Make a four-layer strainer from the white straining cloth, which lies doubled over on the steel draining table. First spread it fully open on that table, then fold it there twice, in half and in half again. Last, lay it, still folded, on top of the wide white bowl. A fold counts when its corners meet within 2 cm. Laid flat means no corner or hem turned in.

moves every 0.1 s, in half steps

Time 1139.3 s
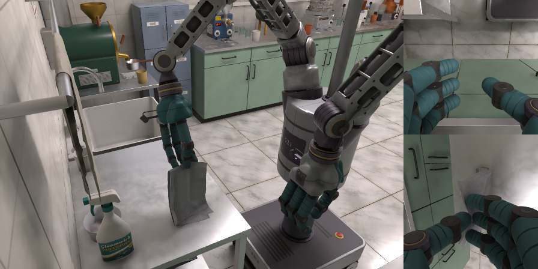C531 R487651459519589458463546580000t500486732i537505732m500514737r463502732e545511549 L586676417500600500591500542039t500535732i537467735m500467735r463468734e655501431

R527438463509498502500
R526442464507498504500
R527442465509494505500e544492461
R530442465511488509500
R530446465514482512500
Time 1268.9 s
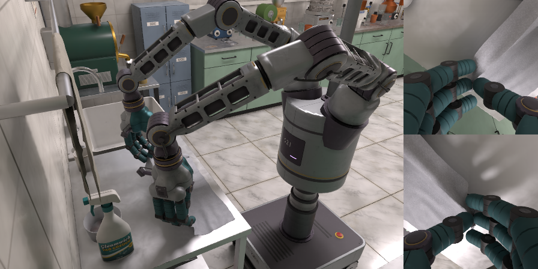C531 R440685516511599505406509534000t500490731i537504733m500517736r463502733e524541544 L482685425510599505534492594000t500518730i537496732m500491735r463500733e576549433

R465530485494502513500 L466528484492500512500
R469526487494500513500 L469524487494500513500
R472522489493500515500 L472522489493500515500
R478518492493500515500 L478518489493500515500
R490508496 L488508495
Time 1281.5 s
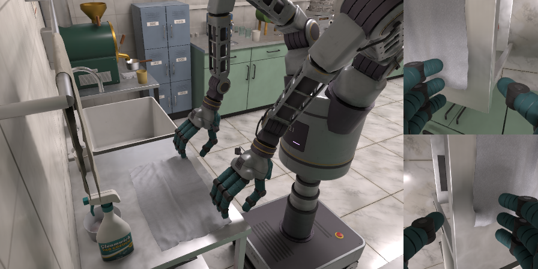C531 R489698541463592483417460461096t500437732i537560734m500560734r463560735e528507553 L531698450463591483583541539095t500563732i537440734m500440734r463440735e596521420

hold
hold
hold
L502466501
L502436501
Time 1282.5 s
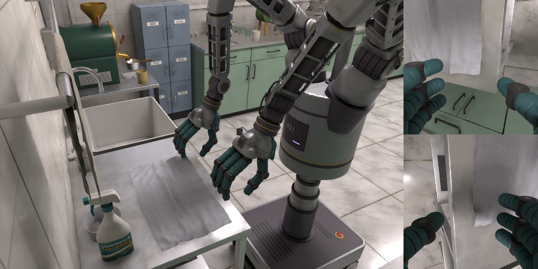C531 R489697541463592483417460461096t500437732i537560734m500560734r463560735e528506553 L531674450463591483583541538095t500563732i537440734m500440734r463440735e606499430

hold
hold
hold
hold
hold
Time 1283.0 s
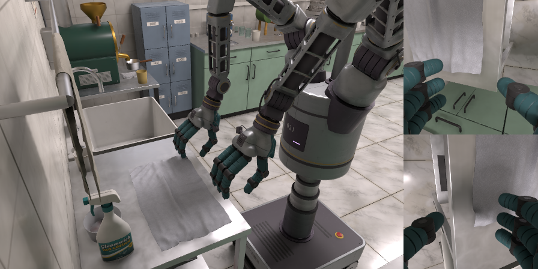C531 R489697541463591483417460461096t500437732i537560734m500560734r463560735e528506553 L531674450463591483583541538095t500563732i537440734m500440734r463440735e607497432

L505496504
L509498505501500498500
L513502506501500496500
L516504509502502494500e494502500
L518506513504502493500e494504500
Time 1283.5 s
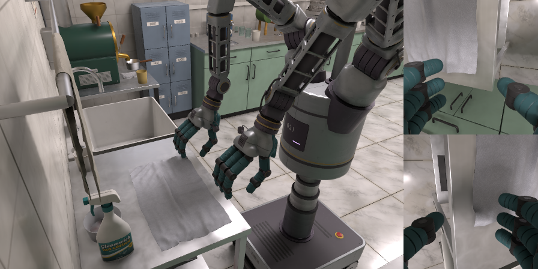C531 R489697541463591483417460461096t500437732i537560734m500560734r463560735e528506553 L534675451466593484584537538095t500563732i537440734m500440734r463440735e607496432

L521506513504502493500e496502502
L524506515505502491500e493502505
L525506519506502490500e493500505
L527508524506504490500e490502505
L530508526508504488500e490502505
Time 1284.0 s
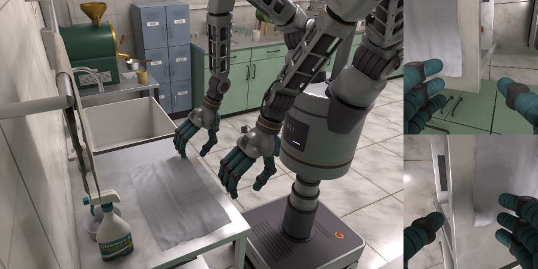C531 R489697541463591483417460461096t500437732i537560734m500560734r463560735e528506553 L540678456473596490588529538095t500563732i537440734m500440734r463440735e607496433

L532508528508504488500e490502505
L531506532509504489500e492500506
L530506536512504489500e491502508
L528504538512504489500e492500506
L526502541514504491500e489500506
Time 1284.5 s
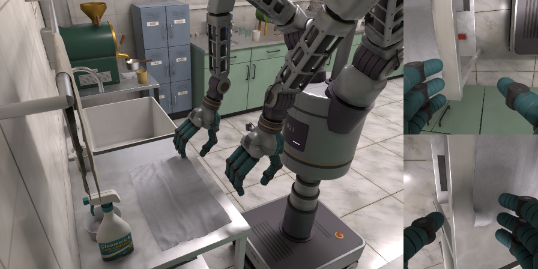C531 R489697541463591483417460461096t500437732i537560734m500560734r463560735e528506553 L548680465482598499592517536095t500563732i537440734m500440734r463440735e606495434

L523502544515504492500
L519498545514504493500
L516498546515504495500e490502505
L512496547515504497500e492502506
L505494546517504499500e493504502
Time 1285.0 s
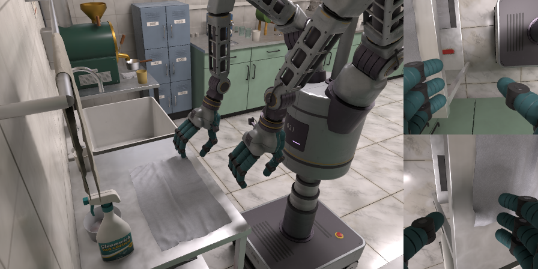C531 R489697541463591483417460461096t500437732i537560734m500560734r463560735e528506553 L552680477487598513594508535095t500563732i537440734m500440734r463440735e605494436

L500492545516502500500e493506499
L493490542516502503500e494506498
L489490540515502505500e495508496
L483488535512500508500e497508495
L478486531511498509500e498508493
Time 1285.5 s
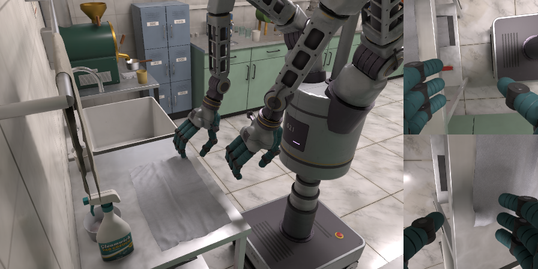C531 R489697541463591483417460461096t500437732i537560734m500560734r463560735e528506553 L548677487483595525594508535095t500563732i537440734m500440734r463440735e603493439

L475486526509498511500e498506493
L470486519508498512500e498508493
L468486512505498512500e498506496
L465486504504496514500e498506496
L464488498501496514500e497504497
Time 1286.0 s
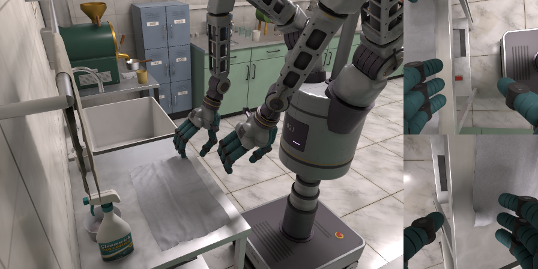C531 R489697541463591483417460461096t500437732i537560734m500560734r463560735e528506553 L539674490473592529591515537095t500563732i537440734m500440734r463440735e603493440

L464488490498494514500e496504499
L463490481495494515500e493502502
L466490475492494512500e493502502
L471492472491494511500e493502502
L475492468488494511500e493500505
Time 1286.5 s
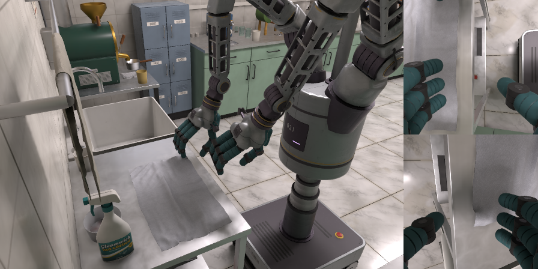C531 R489697541463591483417460461096t500437732i537560734m500560734r463560735e528506553 L530672484462590522587527541095t500563732i537440734m500440734r463440735e602492440

L479494463486494509500e493500505
L483494459486492507500e493500508
L487496457485492505500e492500509
L491498458483494504500e489500509
L497498458485494503500e489500509
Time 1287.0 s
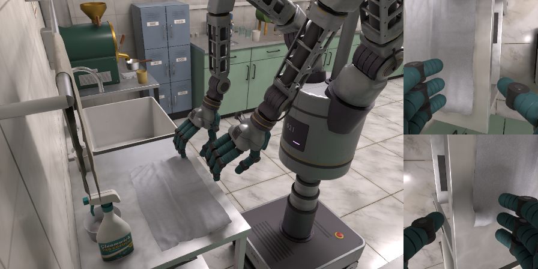C531 R489697541463591483417460461096t500437732i537560734m500560734r463560735e528506553 L525672473456590509583536542095t500563732i537440734m500440734r463440735e602492441

L500498457484494500500e489498509
L503498457484494500500e489500509
L506498460484494500500e488500511
L509498463486496498500e488500511
L512500465485496495500e488500511
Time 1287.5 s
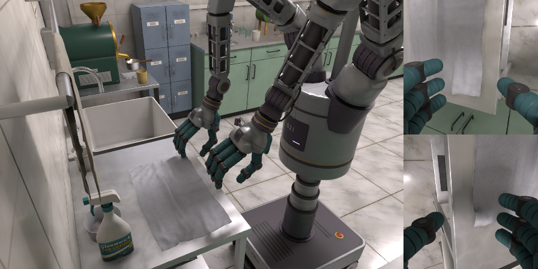C531 R489697541463591483417460461096t500437732i537560734m500560734r463560735e528506553 L526673461457590496582541540095t500563732i537440734m500440734r463440735e601491442

L515500468487496494500e489500509
L515500471488496495500e489500509
L514498475490496496500e489500509
L513498479491496495500e489502509
L513498482491498495500e489502509
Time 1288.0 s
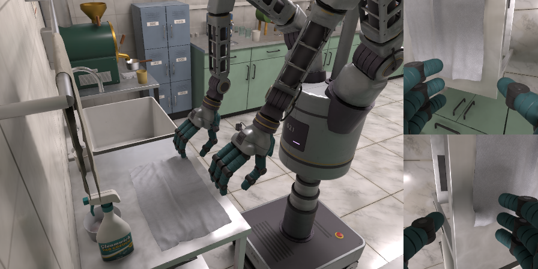C531 R489697541463591483417460461096t500437732i537560734m500560734r463560735e528506553 L529673453461591487582541540095t500563732i537440734m500440734r463440735e601490443

L510498485493498496500e491502508
L509498489494498498500e489502506
L508498491e490502505
L507498495497498497500e492502503
Le493504502
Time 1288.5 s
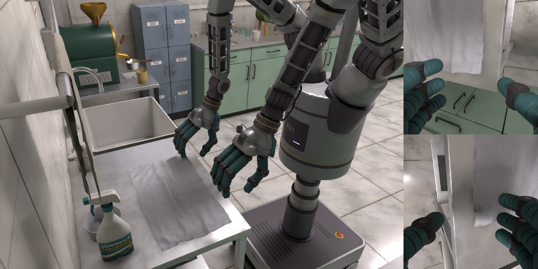C531 R489697541463591483417460461096t500437732i537560734m500560734r463560735e528506553 L531673450463591483583541539095t500563732i537440734m500440734r463440735e601490444

hold
L502496501
hold
hold
L502520501
L502542501
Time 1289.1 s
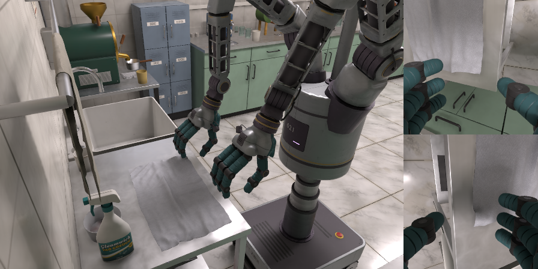C531 R489697541463591483417460461096t500437732i537560734m500560734r463560735e528506553 L531675450463591483583540539095t500563732i537440734m500440734r463440735e599491444

L502556501
L502554501
L503552503
L503552503
L502552501
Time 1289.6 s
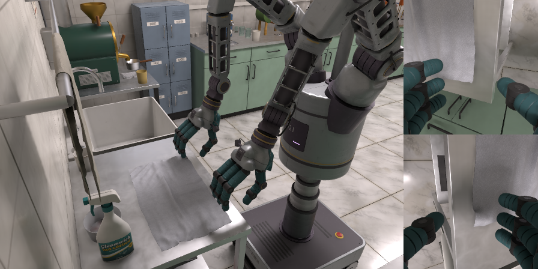C531 R489697541463591483417460461096t500437732i537560734m500560734r463560735e528506553 L531690450464592482583540539095t500563732i537440734m500440734r463440735e590506436

L503548503
L503528503
L502508501
hold
hold
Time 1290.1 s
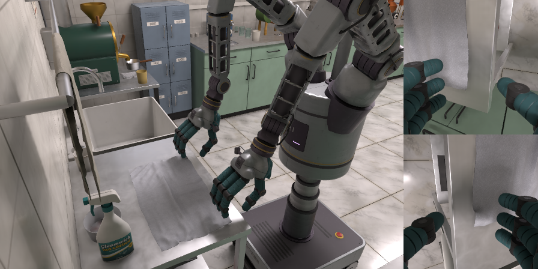C531 R489697541463591483417460461096t500437732i537560734m500560734r463560735e528506553 L531697450463591483583540539095t500563732i537440734m500440734r463440735e587513433

R502512501 L504512501
R503526503 L504528501
R504532501 L503534503e487544478
R504528501 L503528503e490540481
R506520502 L506520502
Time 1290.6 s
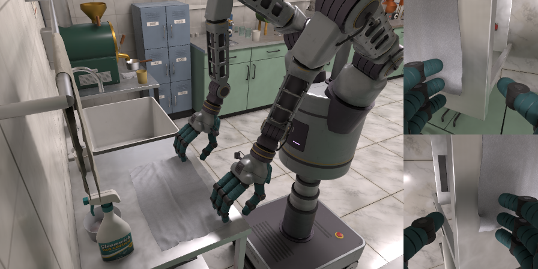C531 R489704541463592483417460461096t500437732i537560734m500560734r463560735e525513551 L532704450464592482583540539095t500563732i537440734m500440734r463440735e585520430

R505516504 L505516504
R502510501 L502512504
R502510501 L502510501
R502506501 L500506500
R502504501 L502504501
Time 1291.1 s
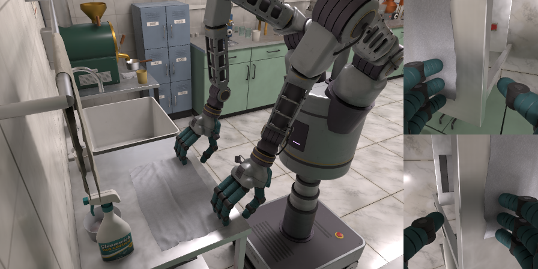C531 R490708541463591483417460461096t500437732i537560734m500560734r463561735e523517550 L532708451463591483583540539095t500563732i537440734m500440734r463440735e584525428

hold
hold
hold
hold
R503500503499500502500t500501500 L504498501499502502500t500499500m500501500r500501500
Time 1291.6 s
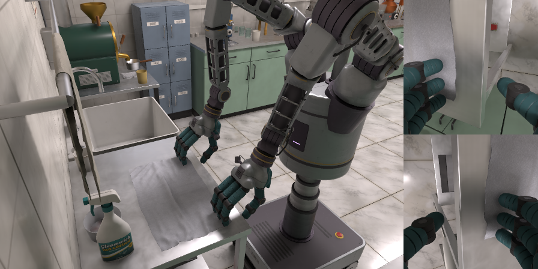C531 R490708541463591483417459461096t500437732i537561734m500561734r463561735e523517549 L532708451463591482582541539095t500563732i537440734m500440734r463439735e583525428

R505500504t500504500i500498500m500498500r500498500 L506500502t500495500i500502500m500502500r500502500
R506498505497500503500t500505500i500495500m500495500r500495500 L507500504499500504500i500504500m500504500r500505500
R506498505t500505500 L507498504t500497500i500502500m500502500r500502500
R506498505497500503500t500505500i500495500m500495500r500495500 L507498504499500504500t500498500i500502500m500502500r500502500
R509498505499500504500t500505500i500495500m500495500r500495500 L507498501t500495500i500505500m500505500r500505500
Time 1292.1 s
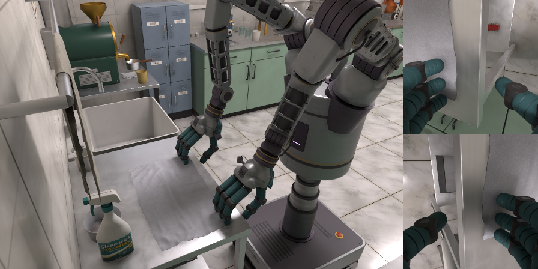C531 R491708542460590481419456462086t500442732i537556734m500556734r463557735e522518549 L533709451460590481581544538089t500559732i537442734m500442734r463441735e584528426

R509498505499500504500i500495500m500495500r500495500 L507498501497500503500
R507498504497500503500t500505500i500495500m500495500r500495500 L509496502499500504500t500495500i500505500m500505500r500505500
R505500507497500503500t500504500i500495500m500495500r500495500 L507498504498500506500t500495500i500505500m500505500r500505500
R506498505499500504500t500502500i500499500m500499500r500498500 L507498504498500506500t500495500i500505500m500505500r500506500
R506498505499500504500t500505499i500497499m500497499r500496499 L506498505498500506500t500495500i500505500m500505500r500506500
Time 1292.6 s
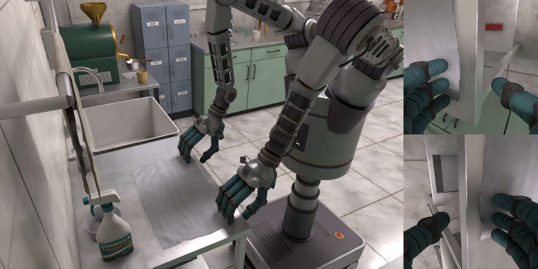C531 R492708542457588480421452463076t500447732i537551735m500551735r463552735e521521548 L535708451456588480579548537075t500552732i537449735m500449735r463448735e585531423

R506498505498500506500t500505500i500495500m500495500r500495500 L507498504t500495500i500505500m500505500r500506500
R506498505496500505500t500505500r500495500 L507498504498500506500t500496500i500505500m500505500r500506500
R508498507496500505500t500504500i500496500m500496500r500495500 L507498504498500506500t500495500i500505500m500505500r500506500
R508498507498500506500t500504500i500495500m500495500r500495500 L509498502498500506500i500505500m500505500r500506500
R507498504498500506500m500495500r500495500 L509498502498500506500t500498500i500501500m500501500r500502500
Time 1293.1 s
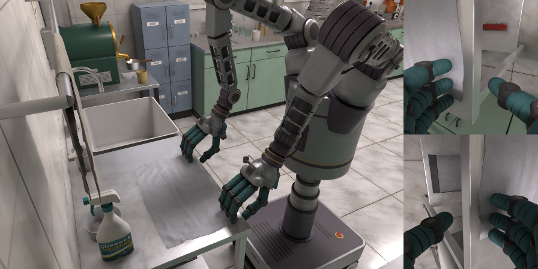C531 R493708544452585478423447464063t500453732i537545734m500545734r463546735e520524548 L536708452452585478577553536062t500546732i537456735m500456735r463455735e586534421

Ri500499500m500499500r500498500 Lt500495499i500502500m500502500r500503499
R502498501499500502500i500499500m500499500r500498500 Lt500498500i500501500m500501500
Rt500502500i500499500m500499500 Lt500495499i500502500m500503500r500504499
Rt500506499i500497500m500497500r500496499 Lt500501500m500502500r500502500
Rt500503500i500496500m500496500r500496500 Lt500499500i500503500m500503500r500503500
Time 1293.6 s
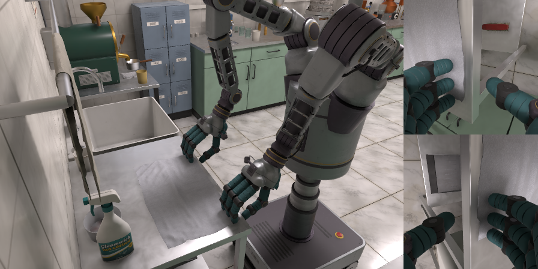C531 R493708544451584477424446464057t500457731i537542734m500542734r463543734e519526547 L537708452451584477576554536057t500543732i537457734m500457735r463457734e586536420

R503498503499500502500i500499500m500499500r500498500 L503498503499500502500t500499500i500501500m500501500r500501500
R505500504498500506500t500501500i500498500m500498500r500498500 L505498504496500505500t500495499i500502499m500502499r500502499
R506500505496500507500t500500501i500500501m500499500r500499500 L506500502496500507500t500497500i500504500m500504500r500504500
R506500505496500507500t500503500i500498500m500498500r500498500 L506498502496500507500t500499500i500501500m500502500r500501500
R505498504496500507500t500501500r500498500e495528488 L507498504496500507500t500500501i500501501r500501501
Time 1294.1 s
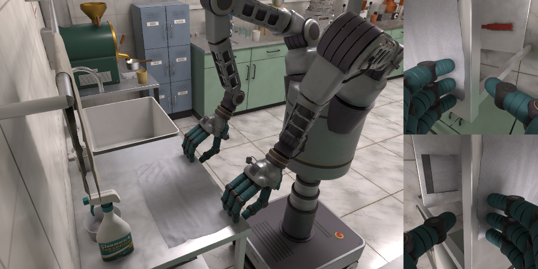C531 R494708544447581475427442465053t500459732i537540735m500540734r463541735e518529547 L537708452447581475574558534051t500540731i537460734m500460734r463460734e586540419

R505498504495500509500t500505500i500494500m500495500r500495500 L507498504496500507500t500496500i500504500m500505500r500504500
R506498502495500509500t500505500i500495500r500495500 L506498502495500509500t500496500i500505500
R505500504496500510500i500495500m500495500r500495500 L506498502496500510500t500495500i500505500m500505500r500505500
R505500504496500510500t500505500i500495500m500495500r500495500 L506498502495500512500t500496500i500505500m500505500r500505500
R506498505494500510500t500505500i500495500m500495500r500495500 L506498502494500510500t500496500i500505500m500505500r500505500
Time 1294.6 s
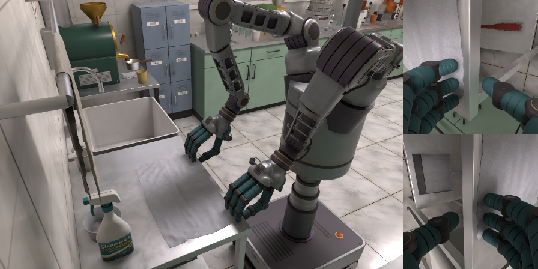C531 R495708545441576472432435468040t500465732i537533735m500533734r463534735e516537544 L538708452441576473569565532040t500535732i537466735m500467734r463466735e586547416

R506498505494500510500i500495500m500495500r500495500 L507498504494500510500t500496500i500505500m500505500r500505500
R506498505494500510500t500505500i500494500m500495500r500495500 L507498504494500510500t500496500i500505500m500505500r500505500
R506500502495500512500i500495500m500495500r500495500 L507498504495500512500t500496500i500505500m500505500r500505500
R506498502494500513500t500501500i500499500m500499500r500499500 L506498502494500513500t500496500i500505500m500505500r500505500
R506500502494500513500t500504499i500497499m500498499r500497499 L506500502494500513500t500496500i500505500m500505500r500505500
